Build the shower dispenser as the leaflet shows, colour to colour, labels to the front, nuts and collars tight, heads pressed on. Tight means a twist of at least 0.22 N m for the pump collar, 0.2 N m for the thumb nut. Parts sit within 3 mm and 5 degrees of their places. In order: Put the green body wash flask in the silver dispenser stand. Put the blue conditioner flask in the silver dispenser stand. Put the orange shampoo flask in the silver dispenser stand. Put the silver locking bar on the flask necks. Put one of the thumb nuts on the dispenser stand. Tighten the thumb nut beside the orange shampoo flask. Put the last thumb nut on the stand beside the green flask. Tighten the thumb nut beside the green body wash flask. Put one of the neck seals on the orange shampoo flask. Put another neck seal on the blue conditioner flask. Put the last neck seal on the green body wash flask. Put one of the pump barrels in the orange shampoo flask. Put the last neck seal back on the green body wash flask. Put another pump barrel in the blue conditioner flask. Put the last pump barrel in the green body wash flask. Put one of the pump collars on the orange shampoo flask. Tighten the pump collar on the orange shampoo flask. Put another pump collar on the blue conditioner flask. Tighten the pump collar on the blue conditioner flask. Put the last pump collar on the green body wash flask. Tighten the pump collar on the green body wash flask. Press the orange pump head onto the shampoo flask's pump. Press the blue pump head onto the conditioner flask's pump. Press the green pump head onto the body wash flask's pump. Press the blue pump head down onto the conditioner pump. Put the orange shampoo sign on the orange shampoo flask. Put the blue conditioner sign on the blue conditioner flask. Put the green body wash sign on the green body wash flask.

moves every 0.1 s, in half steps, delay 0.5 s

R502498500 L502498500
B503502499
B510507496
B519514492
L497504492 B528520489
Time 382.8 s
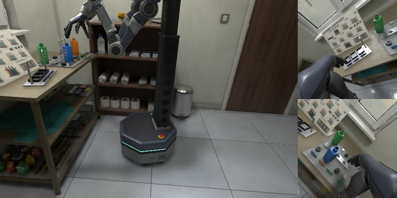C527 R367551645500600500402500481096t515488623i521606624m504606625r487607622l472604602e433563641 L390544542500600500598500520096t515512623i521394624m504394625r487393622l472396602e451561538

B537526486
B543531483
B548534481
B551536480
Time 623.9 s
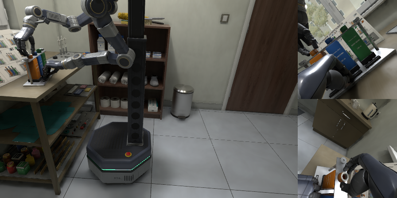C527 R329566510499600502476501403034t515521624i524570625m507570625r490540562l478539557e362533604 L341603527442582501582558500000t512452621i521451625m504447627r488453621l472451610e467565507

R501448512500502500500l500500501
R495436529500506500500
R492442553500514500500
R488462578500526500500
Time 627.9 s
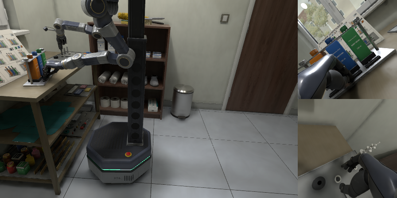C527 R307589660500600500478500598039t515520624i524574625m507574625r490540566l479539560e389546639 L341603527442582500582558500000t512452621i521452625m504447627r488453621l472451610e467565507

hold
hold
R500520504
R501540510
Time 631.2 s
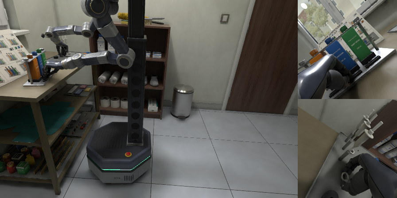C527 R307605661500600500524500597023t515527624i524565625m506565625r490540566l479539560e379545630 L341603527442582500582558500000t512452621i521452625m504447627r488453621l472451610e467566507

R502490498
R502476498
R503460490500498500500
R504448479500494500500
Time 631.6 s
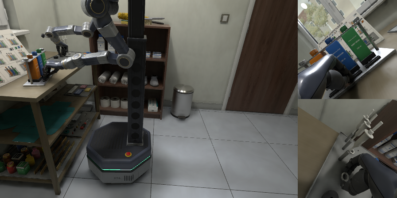C527 R307605661500600500524500597022t515527624i524564625m507564625r490540563l478539557e379545630 L341603527442582500582558500000t512452621i521452625m504447627r488453621l472451610e467566507

R508444461500484500500e516502516
R512442438500474498500e522508518
R512446422500468500500e521514510 Le497504492
R513458414500464500500
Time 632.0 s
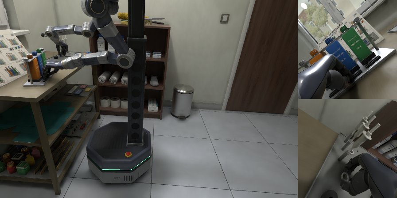C527 R307601661500600500523500597022t515527624i524564625m507564625r490541562l478539556e380544631 L341603527442582500582558500000t512452621i521452625m504447627r488453621l472451610e467566507

R512466408500464498500
R514470406500464498500
R514470406500464500500e503508494
R514474406500464500500e499504494
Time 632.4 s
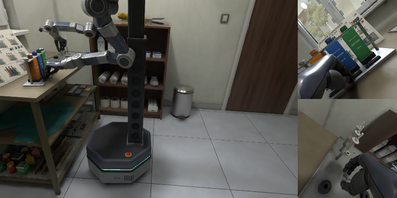C527 R309589651500600500509500600022t515527624i524564625m507564625r490541562l478539556e385547634 L341603527442582500582558500000t512452621i521452625m504447627r488453621l472451610e467566506

R514472406500464500500e493502489
R514470406500464498500e486500485
R514470404498464498500e482496484
R514470406498464500500e480494482
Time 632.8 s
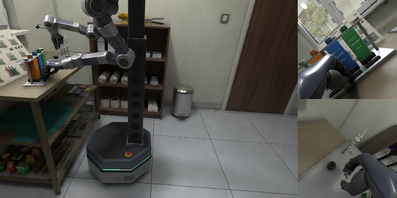C527 R311582631500600501481499598022t515527624i524564625m507564625r490541562l478539556e387550633 L341603527442582500582558500000t512452621i521452625m504447627r488453621l472451610e467566506

R514470406500464500500e478492480
R514470406500464500500e473490477
R514470408500466500500e471488475
R516470406500464500500e469486471
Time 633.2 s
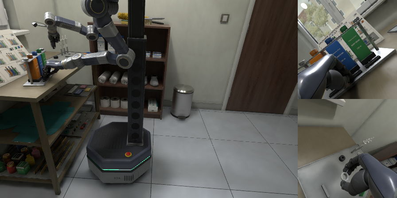C527 R314576610500600501455499589022t515527624i524564625m507564625r490541562l478539556e385550630 L341603527442582500582558500000t512452621i521452625m504447627r488453621l472451610e467566506

R514472406498464500500e469484469
R512474408498464498500e470482467
R511472410500464500500e468480465
R510472408500464500500e468480461
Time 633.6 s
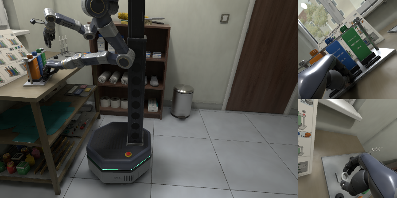C527 R317569589500600501432499574022t515527624i524564625m507563625r490541562l478539556e379548625 L341603527442582500582558500000t512452621i521452625m504447627r488453621l472451610e467566506

R514472406498464500500e469478457
R516470406498464500500
R516472408500464500500
R515474410500464500500
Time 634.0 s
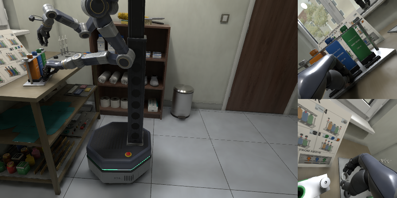C527 R320563569500600501415500552022t515527624i524564625m507563625r490541562l478539556e372544618 L341603527442582500582558500000t512452621i521452625m504447627r488453621l472451610e467566506

R513478416500466500500e481478458
R513486428498468500500e487480469
R510500447498476500500
R509512467498486500500
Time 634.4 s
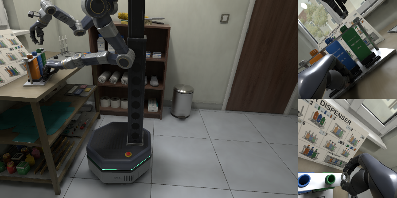C527 R323557548500600500404500527021t515527624i524564625m507563625r490541562l478539556e366539608 L341603527442582501582558500000t512452621i521452625m504447627r488453621l472451610e467566506

R506514483500472500500
R501508494500436500500
R500500502498410500500e516508571
R502498504498402500500
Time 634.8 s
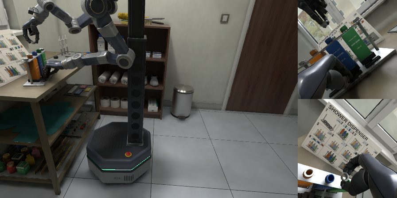C527 R325553531500600500400500502021t515527624i524564625m507563625r490541562l478539556e363535600 L341603527442582501582558500000t512452621i521452625m504447627r488453621l472451610e467566506

R502498502498400500500
R500498500498400500500
R498496500498424500500
R500496500498464500500
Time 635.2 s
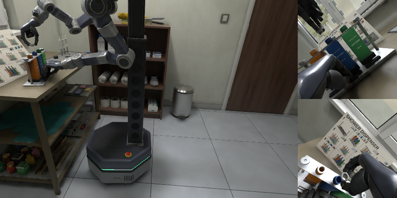C527 R326556528500600501406501467021t515527624i524564625m507563625r490541562l478539556e365537608 L341603527442582501582558500000t512451621i521452625m504447627r488453621l472451610e467566506

hold
hold
hold
hold
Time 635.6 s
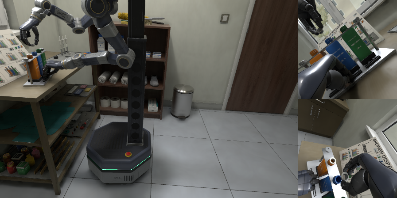C527 R326556528500600501452500412021t515527624i524564625m507563625r490541562l478539556e366536615 L341603527442582501582558500000t512452621i521452625m504447627r488453621l472451610e467566506

hold
R502502502
hold
hold
hold
